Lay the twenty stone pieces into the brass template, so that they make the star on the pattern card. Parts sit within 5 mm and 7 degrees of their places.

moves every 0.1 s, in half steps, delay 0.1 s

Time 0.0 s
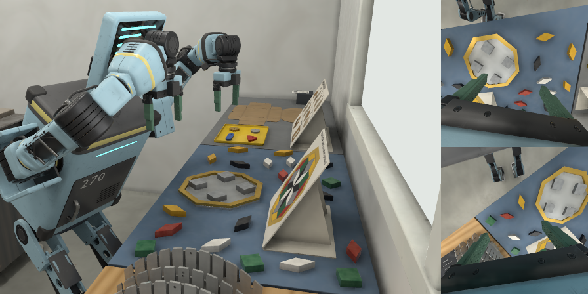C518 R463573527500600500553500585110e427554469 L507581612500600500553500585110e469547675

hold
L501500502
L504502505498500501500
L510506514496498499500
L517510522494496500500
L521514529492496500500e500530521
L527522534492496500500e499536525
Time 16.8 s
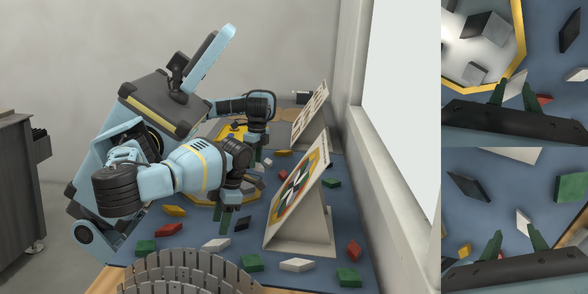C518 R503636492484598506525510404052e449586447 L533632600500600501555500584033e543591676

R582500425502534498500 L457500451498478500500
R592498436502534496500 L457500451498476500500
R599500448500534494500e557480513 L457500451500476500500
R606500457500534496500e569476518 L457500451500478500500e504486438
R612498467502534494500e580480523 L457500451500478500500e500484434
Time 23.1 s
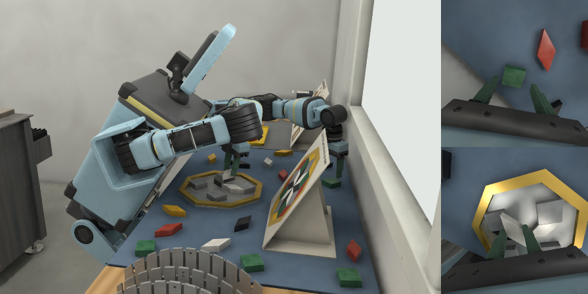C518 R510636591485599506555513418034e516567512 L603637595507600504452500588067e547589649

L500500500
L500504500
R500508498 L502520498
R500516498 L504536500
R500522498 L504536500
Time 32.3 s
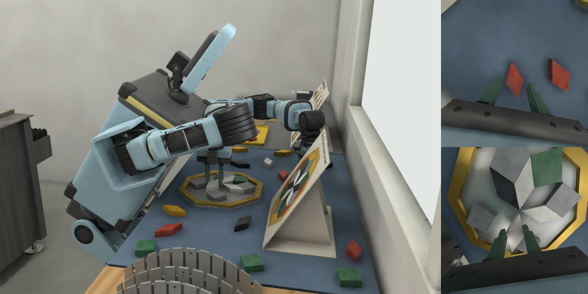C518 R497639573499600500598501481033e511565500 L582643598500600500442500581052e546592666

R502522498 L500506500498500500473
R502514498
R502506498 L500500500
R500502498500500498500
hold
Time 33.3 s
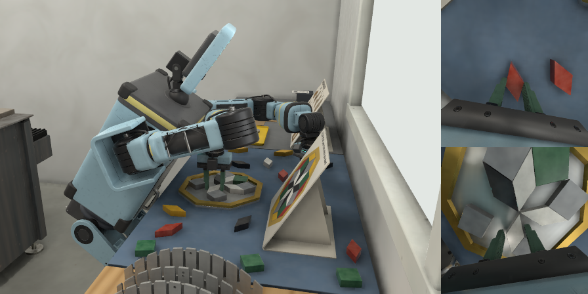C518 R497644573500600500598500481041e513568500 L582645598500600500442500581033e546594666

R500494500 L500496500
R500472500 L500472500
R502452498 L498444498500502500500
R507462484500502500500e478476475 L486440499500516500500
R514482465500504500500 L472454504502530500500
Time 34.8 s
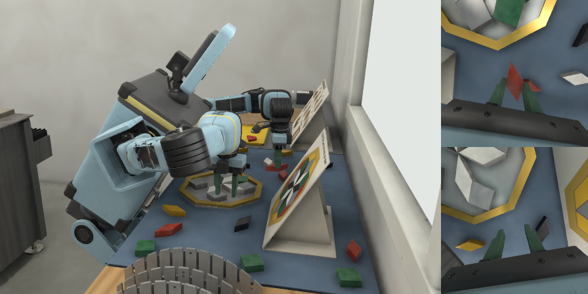C518 R507631534500600501594500466041e483571463 L553632601500600500512500599033e543589677

R505490422498508500500 L444500507502536500500
R501490422500510500500 L444498507502536500500e497492510
R499490422500510500500 L444498507500538502500
R497490424498510500500 L444498507500538502500
R497490424498508500500 L444500507500538502500
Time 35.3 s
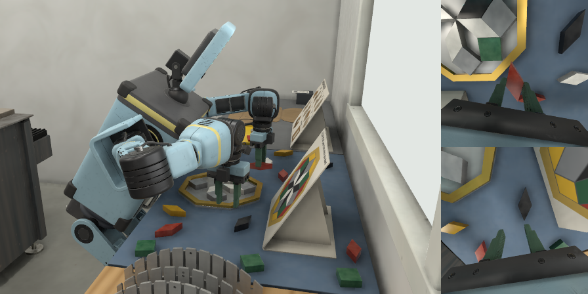C518 R507629513500600501591500458041e463578451 L537632603500600500546500589033e542588680

R495488422498508500500 L446498507500538500500
R491490422500510500500 L444500507500538500500
R489490425500510500500 L446502505500538500500
R490492436498508500500 L454512505500538500500
R493494454498506500500 L466520504500534500500
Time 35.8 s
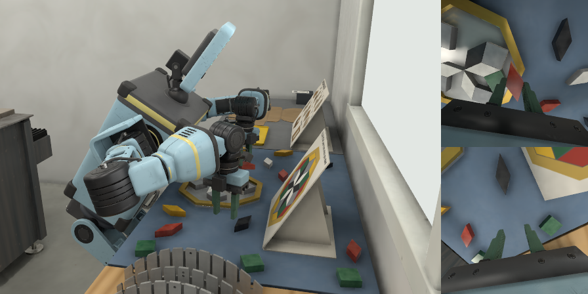C518 R505626492500600501587500450041e446585447 L523633605501600500575500566033e542589679

R497496476 L482516503500520502500
hold
hold
L502500500500500500500
R500500500
L500500500
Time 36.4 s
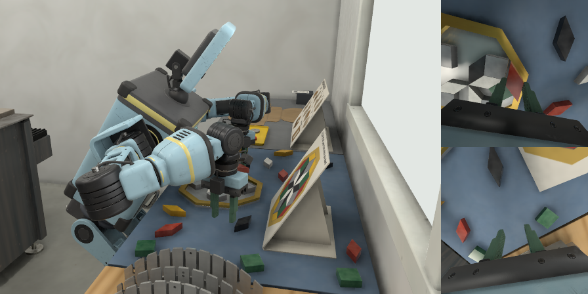C518 R504625487500600500586500448041e442587446 L519635606500600500583500556033e543591679

L500504498
L500512496
L498522492
L496526492
L496520496
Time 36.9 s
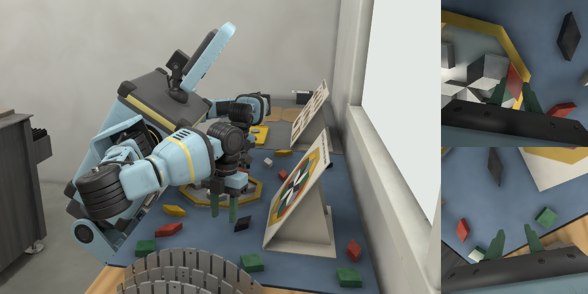C518 R504625487500600500586500448041e442587446 L519639604500600500583500556033e543593678

L498512500
L500508500
L500504500500498500514
L500500500500498500508
hold
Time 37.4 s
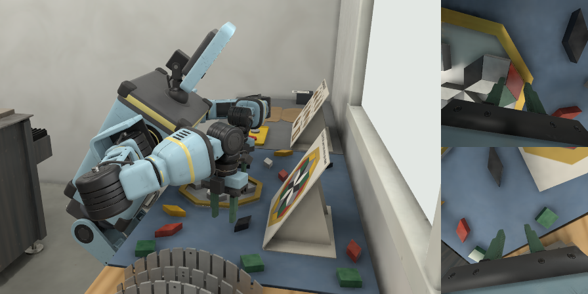C518 R505625487500600500586500448041e442587446 L519642604500600500582500557047e543595677

hold
L500498500
L500480500
L504464502500504500511
L523470509502516500500
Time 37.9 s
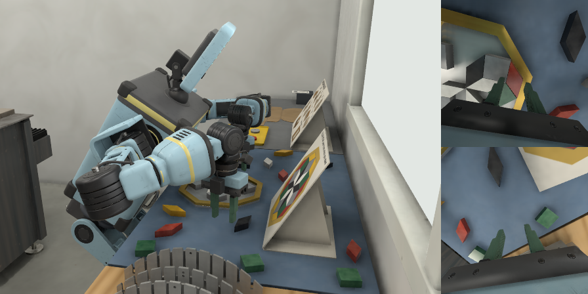C518 R505625487500600500586500448041e442587446 L519639604500600500582500557041e543594677

L543486515502530500500
L564498524500538500500
L580500531500538500500
L586500535500538500500
L586500535500538498500e482500539
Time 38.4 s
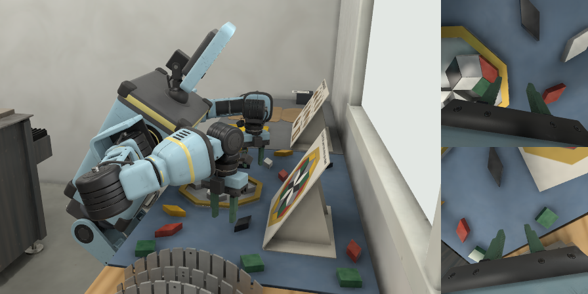C518 R505625487500600500586500448041e442587446 L535636610500600500595500530052e541594685

L586500533500538498500
L586500531500538500500
L588500533500538500500
L588498533500540498500
L588500533500540498500
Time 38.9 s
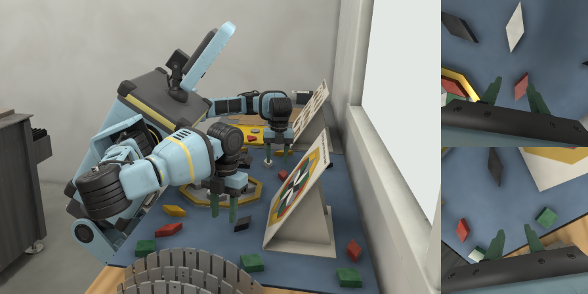C518 R505625487500600500586500448041e441587446 L559636619499600500600501494052e537595692

L586500533500538498500
L588500535500538498500
L588500533500538498500e507492488
L588500533500538498500e509490483
L588498533502540498500e512492473
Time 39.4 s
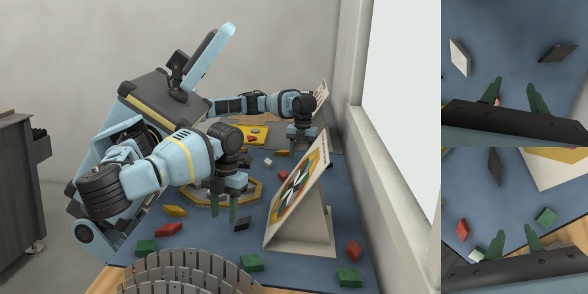C518 R504625487500600500586500448041e441587446 L583636629499600500591500459052e538595691

L586498531502538498500e514494467
L584502529500538498500e516492463
L572514524500540498500
L555520517500536498500
L531516508500522498500
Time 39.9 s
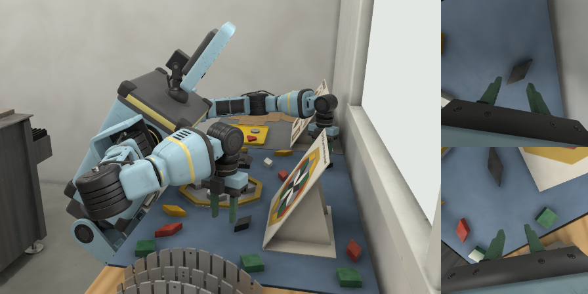C518 R505625487500600500586500448041e442587446 L604637637499600500570500429052e542593682

hold
hold
hold
hold
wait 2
L500500498
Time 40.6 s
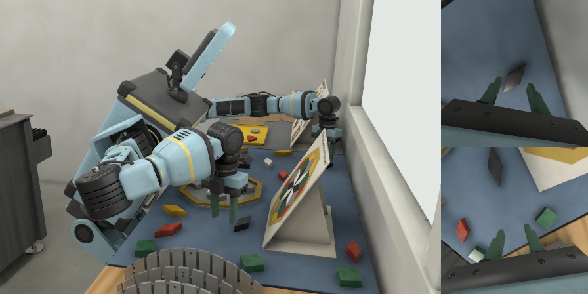C518 R504625487500600500586500448041e441587446 L606639638500600500566500425052e542594680

hold
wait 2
L498512500500506500500
L498524498500512500500
L500528500
L500524500
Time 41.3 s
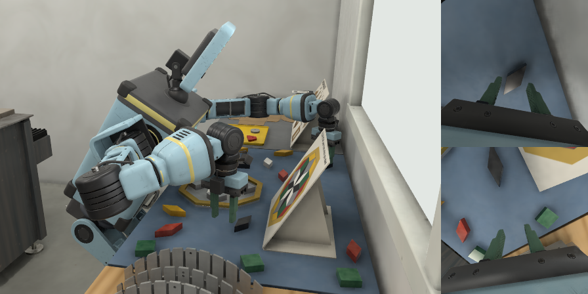C518 R504625487500600500586500448041e441587446 L606642637500600500562500421052e542595680

L500514500
hold
hold
L500502500500500500460
L500502500500500500460
L500500500500500500460
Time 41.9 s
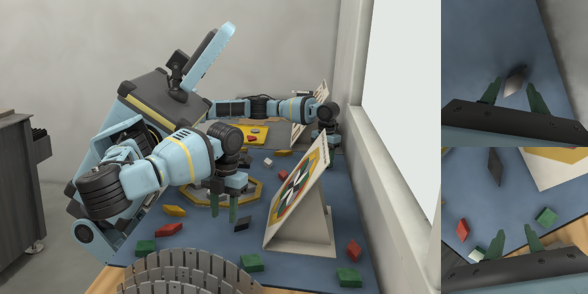C518 R504625487500600500586500448041e441587446 L606645637500600500562500421050e542597680

L500498500500500500465
L500494500
L500470500
L496444496
L477440485500502500500
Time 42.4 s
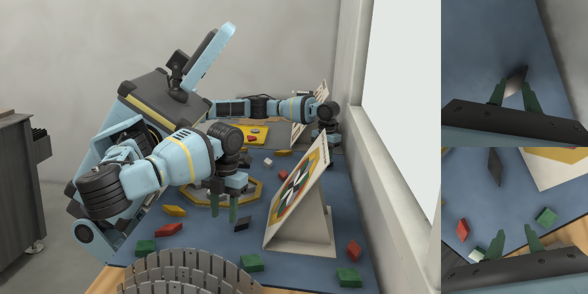C518 R505625487500600500586500448041e441587446 L606642638500600500562500421033e542596680

L456452475e495474516
L434474462
L417492453500502502500
L409500448
L406502446
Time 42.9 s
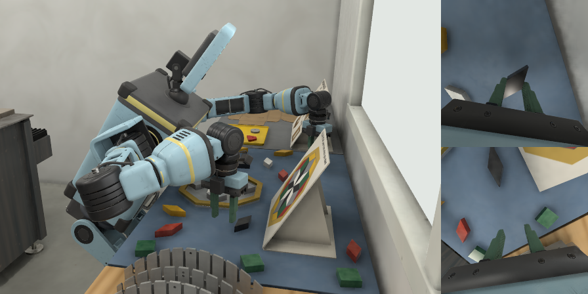C518 R504625487500600500586500448041e442588446 L593632629501600500560500420033e541592685

L406500446500502502500
L406500446
L406500446e503498490
L407500448500502500500e505494486
L408500446
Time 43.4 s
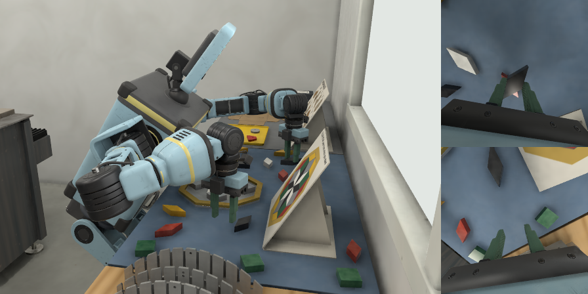C518 R505625487500600500586500448041e442587446 L567632615500600500559500419033e540593685

L410502443500502502500
L410498443
L408500446498502502500
L408500446
L409502448500502500500e514492439
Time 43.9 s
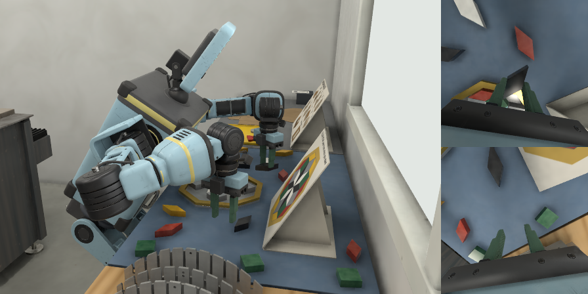C518 R505625487500600500586500448041e442587446 L542632600501600500558500418033e544593675

L406500446500502500500e512484427
L411502447500502502500
L427510456
L446522467
L471516482
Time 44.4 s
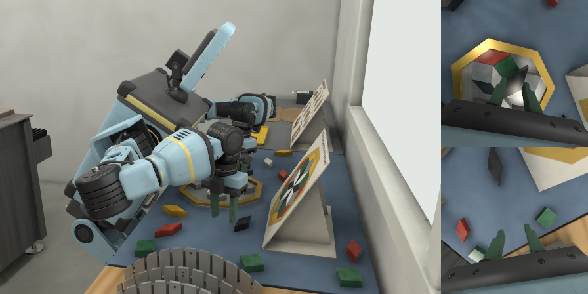C518 R504625487500600500586500448041e442587446 L518633586500600500557500417033e547591656

L490506495500502500500
hold
hold
hold
hold
L500504502
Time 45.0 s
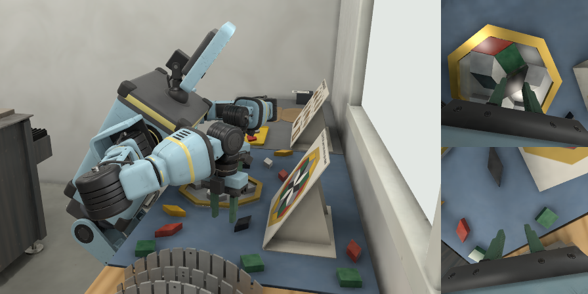C518 R505625487500600500586500448041e442587446 L514635583500600500556500417033e547592653

L500510502
L500518500
L500524500
L498522500
L500514500
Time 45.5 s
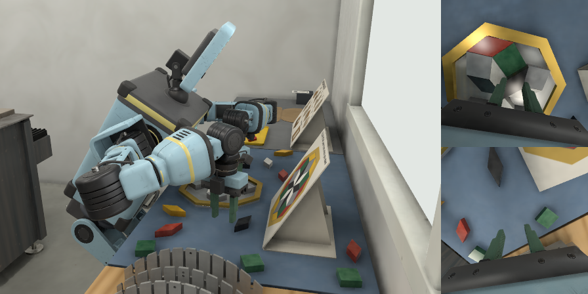C518 R505625487500600500586500448041e441587446 L514640584500600500556500417033e547594653

L500508500
L500504500500500500514
L500502500500500500508
L500500500
hold
